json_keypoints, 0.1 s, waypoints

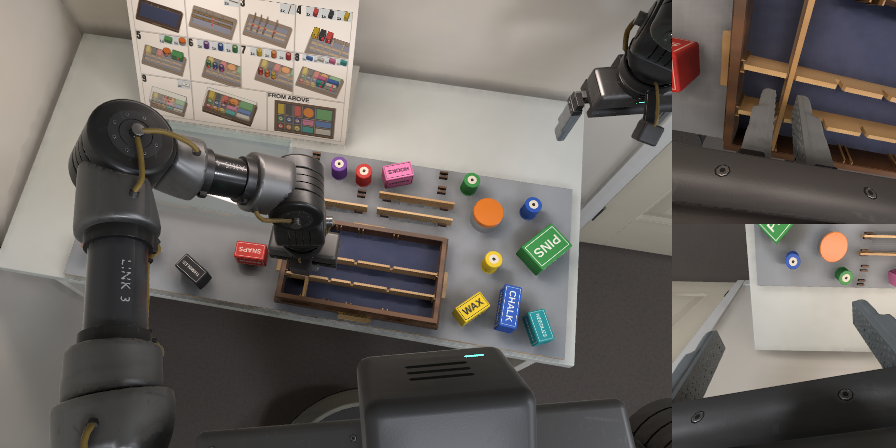R 514 -346 332, 0 0 -100, 0 100 0, 110. L 434 94 56, 0 0 -100, -25 -97 0, 16. Base. Camera 103 57 1113, 35 -2 -93, -8 -100 -1
{"right": {"points": [513.9, -346.1, 452.0, 513.7, -411.1, 332.0, 513.7, -281.1, 332.0]}, "left": {"points": [433.3, 94.3, 176.2, 429.4, 76.9, 56.1, 438.4, 111.7, 56.2]}, "base": [0.0, 0.0, 0.000]}

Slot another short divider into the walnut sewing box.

{"right": {"points": [513.6, -347.0, 452.1, 513.4, -411.9, 332.1, 513.4, -281.9, 332.2]}, "left": {"points": [437.6, 92.9, 202.7, 431.9, 75.7, 82.7, 442.6, 110.0, 82.7]}, "base": [0.1, 0.0, 0.000]}
